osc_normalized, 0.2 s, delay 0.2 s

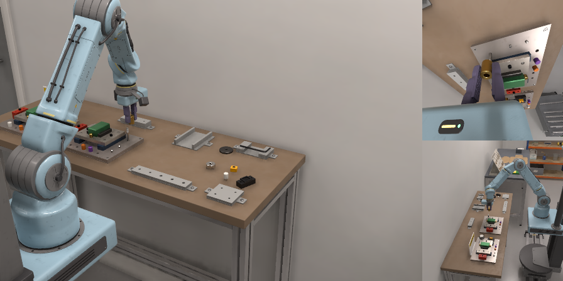R 543 128 106, 0 0 -100, -100 8 0, 19. Base. Camera -611 -850 743, 78 45 -43, 50 -87 0

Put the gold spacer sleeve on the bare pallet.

[-0.002, 0.025, -0.004, -0.001, 0.000, 0.016, 1.00, 0.000, 0.000, 0.000]
